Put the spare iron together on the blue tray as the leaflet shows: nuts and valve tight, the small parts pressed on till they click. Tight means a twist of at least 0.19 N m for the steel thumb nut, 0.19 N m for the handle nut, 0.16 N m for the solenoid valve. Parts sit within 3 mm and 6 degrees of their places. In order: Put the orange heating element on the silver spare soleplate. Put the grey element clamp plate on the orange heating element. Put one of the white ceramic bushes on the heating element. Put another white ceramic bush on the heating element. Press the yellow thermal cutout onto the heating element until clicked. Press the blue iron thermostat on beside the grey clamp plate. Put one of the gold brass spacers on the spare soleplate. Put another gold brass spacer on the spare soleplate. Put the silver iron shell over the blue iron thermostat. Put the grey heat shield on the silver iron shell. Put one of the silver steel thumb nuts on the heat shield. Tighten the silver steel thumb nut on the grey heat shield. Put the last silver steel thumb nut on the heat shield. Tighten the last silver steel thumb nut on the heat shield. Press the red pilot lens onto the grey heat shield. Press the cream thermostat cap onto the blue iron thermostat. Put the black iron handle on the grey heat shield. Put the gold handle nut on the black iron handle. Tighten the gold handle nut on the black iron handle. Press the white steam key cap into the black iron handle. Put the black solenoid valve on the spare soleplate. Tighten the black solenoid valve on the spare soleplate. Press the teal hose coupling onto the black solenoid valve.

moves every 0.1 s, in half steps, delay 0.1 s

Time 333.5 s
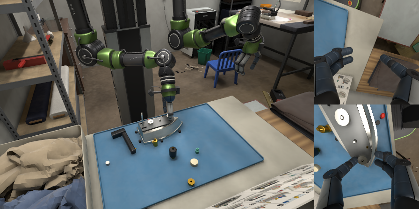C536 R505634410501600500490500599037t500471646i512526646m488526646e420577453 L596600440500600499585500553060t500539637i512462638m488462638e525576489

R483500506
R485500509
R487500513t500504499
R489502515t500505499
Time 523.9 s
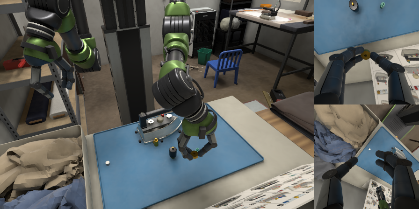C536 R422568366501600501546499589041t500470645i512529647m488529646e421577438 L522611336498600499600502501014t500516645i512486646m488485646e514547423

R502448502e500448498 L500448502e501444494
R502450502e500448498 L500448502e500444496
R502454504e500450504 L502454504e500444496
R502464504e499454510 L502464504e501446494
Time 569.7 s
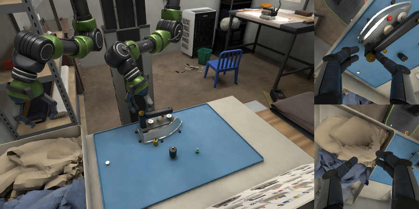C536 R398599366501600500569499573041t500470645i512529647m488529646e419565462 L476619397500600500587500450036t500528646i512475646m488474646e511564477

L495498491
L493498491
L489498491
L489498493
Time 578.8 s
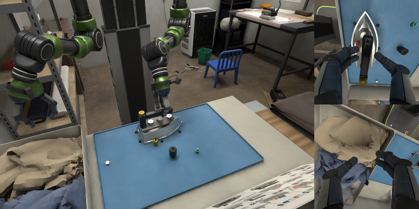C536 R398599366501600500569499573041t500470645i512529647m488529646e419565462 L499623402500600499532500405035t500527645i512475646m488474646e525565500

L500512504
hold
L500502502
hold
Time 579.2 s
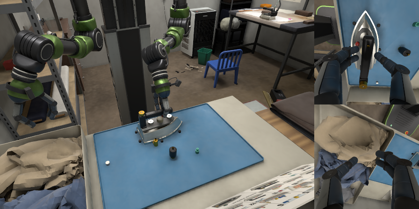C536 R398599366501600500569499573041t500470645i512529647m488529646e419565462 L499624402500600499532499405035t500527645i512475646m488474646e525565500

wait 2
Lt500492500i500508500m500507500
Lt500488500i500511500m500511500
Lt500489500i500511500m500511500
Lt500498500i500502500m500501500
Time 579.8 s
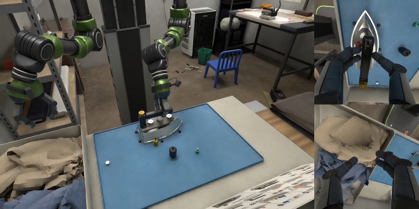C536 R398599366501600500569499573041t500470645i512529647m488529646e419565462 L499624402500600499532499405021t500519646i512482647m488481647e525565500

Lt500495497i500504498m500503498
Lt500490495i500507497m500507497
Lt500488495i500509497m500508497
Lt500488496i500510497m500509498
hold
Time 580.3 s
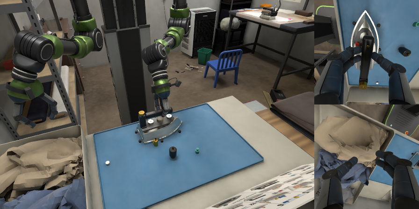C536 R398599366501600500569499573041t500470645i512529647m488529646e419565462 L499625402499600499532500405019t500518645i512482646m488482646e525565500

hold
Lm500509497
L500498504
L497498510
L497498514
L497500514
hold
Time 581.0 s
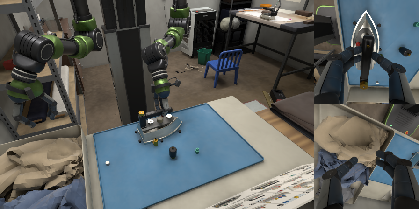C536 R398599366501600500569499573041t500470645i512529647m488529646e419565462 L498625403499600499532499405019t500519645i512483646m488483646e525565501

hold
hold
hold
L497498510
L497498512
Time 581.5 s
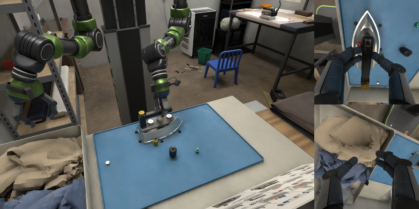C536 R398599366501600500569499573041t500470645i512529647m488529646e419565462 L498625404500600499533499405019t500519645i512483646m488483646e525565501

L497498512
Lt500487495m500506498
hold
hold
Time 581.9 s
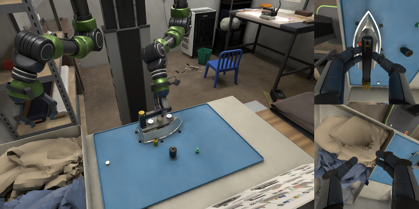C536 R398599366501600500569499573041t500470645i512529647m488529646e419565462 L498624404500600499533499406019t500519645i512482646m488484646e526565502

L500498502500500500500
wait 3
Lt500489496i500508497m500505498
Lt500495499i500503499m500502500
Lt500501500i500499500m500499500
Lt500502500i500498500m500498500
Lt500503500i500497500m500497500
Lt500503500i500496500m500496500
L500500502t500504499i500495500m500494500
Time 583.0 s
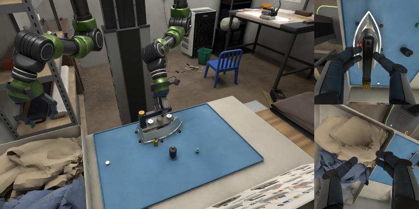C536 R398599366501600500569499573041t500470645i512529647m488529646e419565462 L498624405500600499533499405028t500524646i512479647m488480646e526565502

Lt500504499i500496500
Lt500502500i500497500
Lm500498500
L500498502m500499501
L496482502t500499500
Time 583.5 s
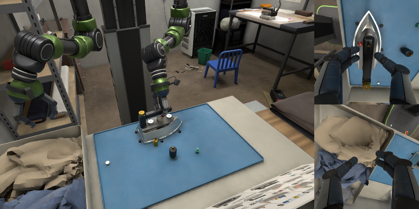C536 R398599366501600500569499573041t500470645i512529647m488529646e419565462 L498624405500600499533499405034t500527646i512475647m488476646e526565502

L490462501500496500500
L482448494502478502500
L473448489502454504500
L463456483502434504500
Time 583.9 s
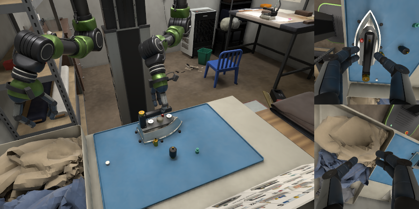C536 R398599366501600500569499573041t500470645i512529647m488529646e419565462 L494616403498600500548501412034t500526645i512475647m488475647e525565498

L456466478500424504500
L452474477500422504500
L450478479498422504500
L450484479498422504500
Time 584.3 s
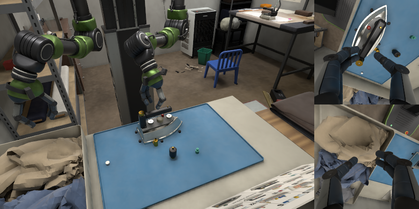C536 R398599366501600500569499573041t500470645i512529647m488529646e419565462 L486612399496600497583502444034t500526645i512475647m488475647e518565486

L450490479498422502500
L454502480502430500500
L461512482504444496500
L475516488507462495500
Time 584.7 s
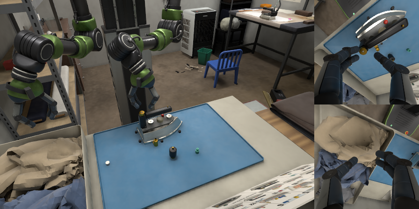C536 R398599366501600500569499573041t500470645i512529647m488529646e419565462 L480612396497600496597502478034t500526645i512475647m488475647e510563474

L486512495507480495500
hold
L500500504502498500500
hold
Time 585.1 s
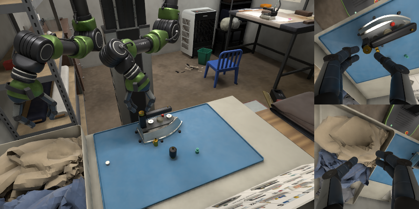C536 R398599366501600500569499573041t500470645i512529647m488529646e419565462 L478614395500600499599500486034t500526645i512475647m488475647e507562470

hold
hold
hold
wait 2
L506510503
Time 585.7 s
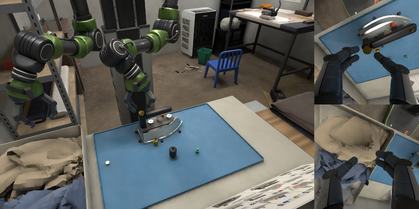C536 R398599366501600500569499573041t500470645i512529647m488529646e419565462 L478614395500600499599500487034t500526645i512475647m488475647e507562470

L508520505500498500500
L508526505
L504522504
L502516502500500500500
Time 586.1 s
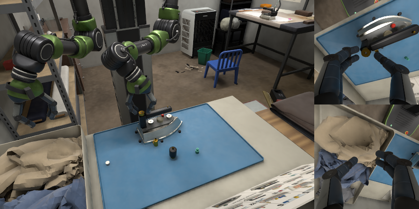C536 R398599366501600500569499573041t500470645i512529647m488529646e419565462 L479618395500600499599500487034t500526645i512475647m488475647e508562471

L502512502
hold
hold
hold
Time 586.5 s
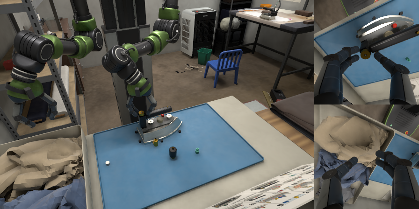C536 R398599366501600500569499573041t500470645i512529647m488529646e419565462 L479619395500600499599500487034t500526645i512475647m488475647e508562471

hold
hold
hold
hold
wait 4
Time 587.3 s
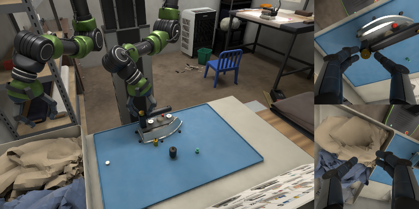C536 R398599366501600500569499573041t500470645i512529647m488529646e419565462 L479619395500600499599500487034t500526645i512475647m488475647e508562471

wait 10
L502498502t500495500i500505500m500506500
L500496502
Lt500495500i500505500m500506500
Lt500498500i500501500m500502500
Lt500494498i500505498m500505498
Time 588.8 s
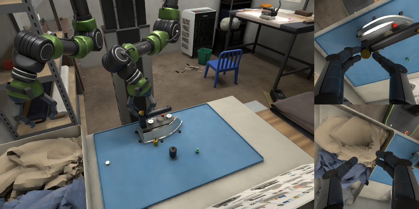C536 R398599366501600500569499573041t500470645i512529647m488529646e419565462 L479619395500600499599500487023t500521645i512480647m488481647e507562471

Lt500498499i500502499m500502499
Lt500494498i500505499m500505498
Lt500491497i500507498m500508498
Lt500484493i500512496m500513495
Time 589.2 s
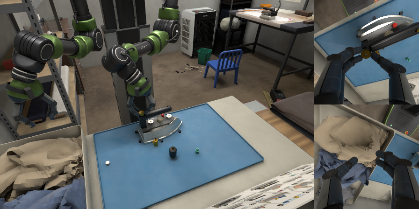C536 R398599366501600500569499573041t500470645i512529647m488529646e419565462 L479619395500600499599500487015t500517644i512483645m488485645e507562470

Lt500481491i500515494m500515494
Li500515494
Lt500481491i500516494m500515494
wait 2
L502498502500514500500
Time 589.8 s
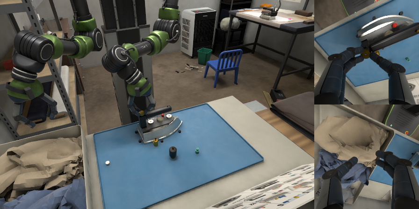C536 R398599366501600500569499573041t500470645i512529647m488529646e419565462 L479619395500600499599500487012t500515643i512485645m488487645e507562471

L502498502500526500500
L500498502500536500500
L500498502498538500500
L500498502498538500500
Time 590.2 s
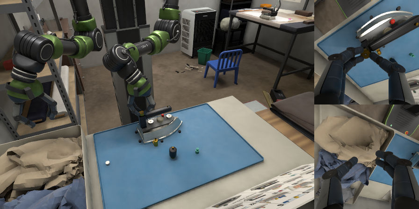C536 R398599366501600500569499573041t500470645i512529647m488529646e419565462 L479619395500600500595500470012t500515643i512485645m488487645e509562473

L500498504500538500500
L502498504500538500500
L502498504500538500500
L502498504498538500500
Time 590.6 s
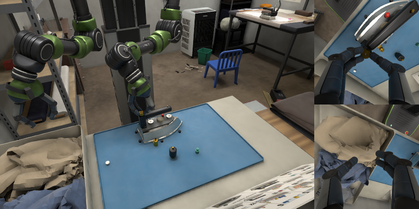C536 R398599366501600500569499573041t500470645i512529647m488529646e419565462 L478619395500600500586500449012t500515643i512485645m488487645e511563476

L502498504500536500500
L502498504500530500500
L502498504500522500500
L502498502500500500500
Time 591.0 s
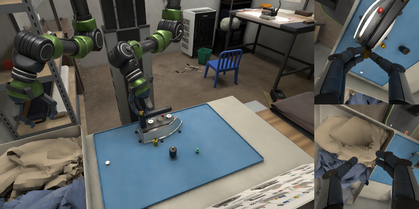C536 R398599366501600500569499573041t500470645i512529647m488529646e419565462 L478619395500600500575500434012t500515643i512485645m488487645e512564479

hold
hold
Lt500482492i500517493
hold
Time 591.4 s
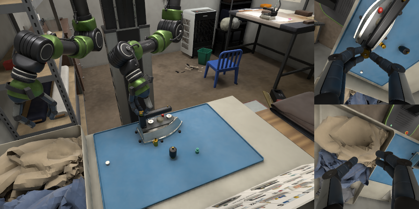C536 R398599366501600500569499573041t500470645i512529647m488529646e419565462 L478619395500600500577500437011t500514643i512485645m488487645e512564478

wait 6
L502500504500510500500
L500500502500520500500
L500498502500526500500
L500498504500528500500t500483493i500518492
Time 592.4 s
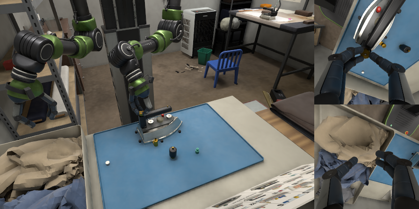C536 R398599366501600500569499573041t500470645i512529647m488529646e419565462 L478619394500600500570500429011t500514643i512484646m488487645e513564479

L500500504500530502500
L502500504500530502500
L502500504500530500500
L502500504500528500500
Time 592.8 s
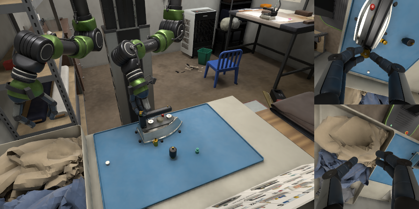C536 R398599366501600500569499573041t500470645i512529647m488529646e419565462 L477619394500600500558500419011t500514643i512484646m488488645e515565482

L504500504500520500500
Lt500485493i500518493
hold
Lt500485493m500510495
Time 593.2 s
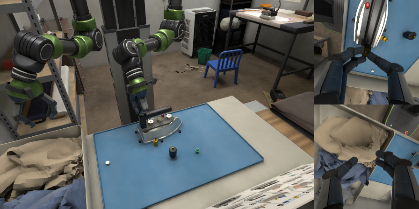C536 R397599366501600500569499573041t500470645i512529647m488529646e419565462 L477618394499600499551500414004t500510641i512485645m488493643e515565483

hold
L502500502500500500500
hold
L502500502
hold
L502498502
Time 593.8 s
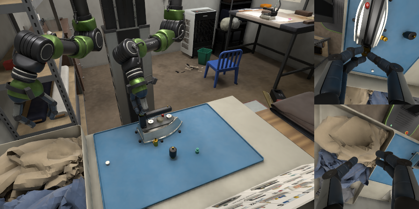C536 R398599366501600500569499573041t500470645i512529647m488529646e419565462 L477618394499600500551500414004t500510642i512485645m488493643e515565483

hold
hold
L502500502
L502498502
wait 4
Lt500487494i500515495m500508497
Lt500496498i500508497m500500499
Lt500507502i500498500m500490502
Lt500512503i500494501m500486503
Lt500514504i500493502m500486503
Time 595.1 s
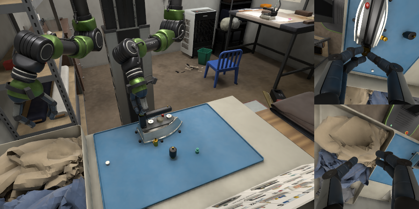C536 R398599366501600500569499573041t500470645i512529647m488529646e419565462 L477618394499600500551500414008t500512643i512484645m488489644e515565482

Lt500508502i500494502m500493502
Li500497501
Li500499500
Li500501500
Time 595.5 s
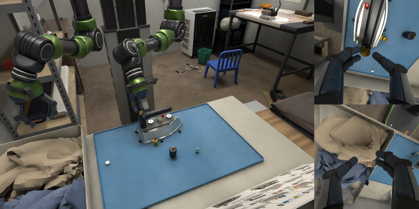C536 R398599366501600500569499573041t500470645i512529647m488529646e419565462 L477618394499600499551500414026t500522645i512479647m488479647e515565483

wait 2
L504506504
L505512507500496500500
L505512507500470500500
L503506506500440502500
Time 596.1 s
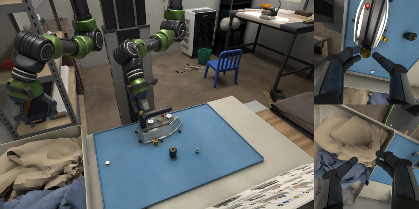C536 R398599366501600500569499573041t500470645i512529647m488529646e419565462 L478619395499600500555500417026t500522645i512479647m488479647e515565483

L502500504498418500500
L502500504500414500500
L502500502500438500500
hold
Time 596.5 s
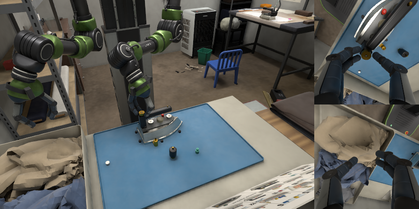C536 R397599366501600500569499573041t500470645i512529647m488529646e419565462 L478620395499600499588500453026t500522645i512479647m488479647e511563477

hold
hold
hold
hold
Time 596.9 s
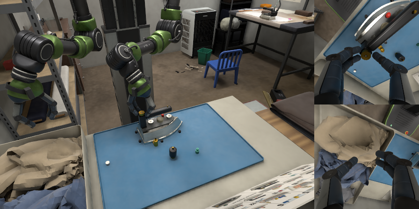C536 R398599366501600500569499573041t500470645i512529647m488529646e419565462 L478620395499600499589500454026t500522645i512479647m488479647e511563476

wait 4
L502498500t500498499i500502499m500502499
L500496500t500492498i500507498m500507498
Lt500498499i500503499m500503499
Lt500492497i500507498m500507498
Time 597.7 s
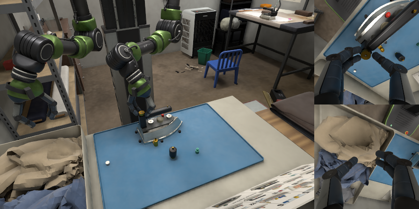C536 R398599366501600500569499573041t500470645i512529647m488529646e419565462 L478620395499600499589500454018t500518644i512482646m488483646e510563476

L502498500t500492497i500507498m500506498
Lt500497500i500503500m500502500
hold
Lt500497500i500505499m500503500
Lt500491496i500510496m500508497
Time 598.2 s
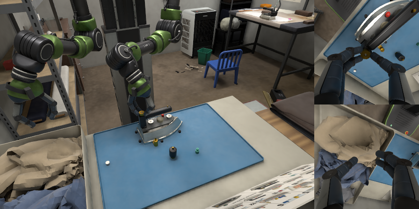C536 R398599366501600500569499573041t500470645i512529647m488529646e419565462 L478619395499600499589500454014t500515644i512483646m488486645e510563476

Lt500487494i500513495m500510496
Lm500510496
Lt500488495i500514495m500511496
Lt500486494i500515494m500513495
Lt500483493i500517494m500514495
Lt500481492i500519493m500516494
L500498502500502498500
L500498502500518498500
L500500502500538498500t500481491
L502500502500552500500
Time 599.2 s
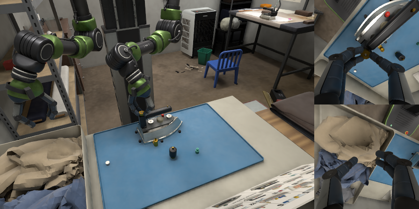C536 R398599366501600500569499573041t500470645i512529647m488529646e419565462 L478619395500600499586500449012t500515644i512485646m488487645e511563477

L500500502498556500500t500486494i500513495m500510496
L500500502498556500500i500514494m500510496
L500500502500556500500t500483492i500517493m500512495
L502500504500546500500t500481491i500519492m500513494
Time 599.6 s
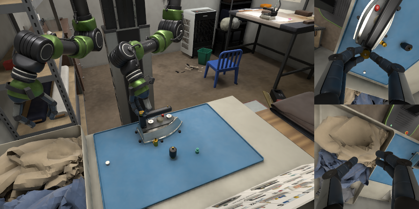C536 R398599366501600500569499573041t500470645i512529647m488529646e419565462 L478620394500600499565500424012t500515644i512484646m488488645e514564481

L502500504500534500500
L503500506498524500500t500481491i500522491m500511495
L505500507500520500500t500481491m500509496
L505500507500518500500
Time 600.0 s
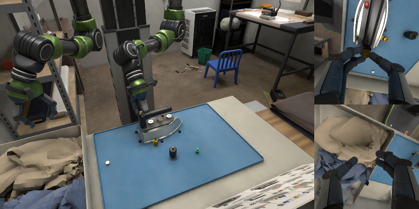C536 R397599366501600500569499573041t500470645i512529647m488529646e419565462 L477620394499600499546500411010t500514643i512483646m488492644e516565484

L506500505500518500500
hold
Li500523490m500507497
L505500507500502500500
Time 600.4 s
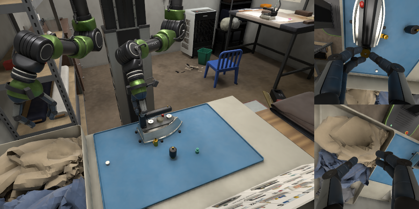C536 R397599366501600500569499573041t500470645i512529647m488529646e419565462 L477620394499600499539500408009t500514643i512483647m488492644e517565484

hold
hold
L502498502
hold
hold
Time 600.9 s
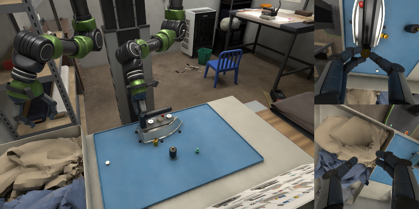C536 R398599366501600500569499573041t500470645i512529647m488529646e419565462 L476620394499600500539500408009t500513643i512482647m488493644e516565484

Li500525489m500505498
L502498502
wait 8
Lt500490496i500515494m500502499
Lt500499500i500502500m500501500
Lt500501500i500499500m500499500
Lt500503500i500498500m500497500
Lt500503500i500497500m500496500
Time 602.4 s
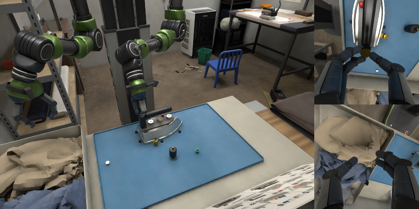C536 R398599366501600500569499573041t500470645i512529647m488529646e419565462 L476619394499600500539500408014t500516644i512479647m488491644e516565484

Lm500497500
Lt500501500
Lt500499500i500500499m500498500
hold
Li500501500
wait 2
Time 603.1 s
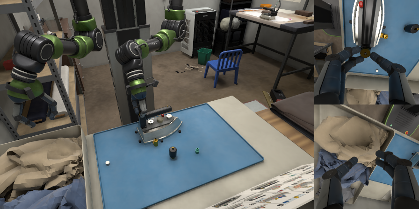C536 R398599366501600500569499573041t500470645i512529647m488529646e419565462 L477619394499600500539500408016t500516644i512479647m488487644e516565484

L506500505
L507498507500494500500
L507498507500462500500m500501500
L505498507500424500500
L506500505500396500500
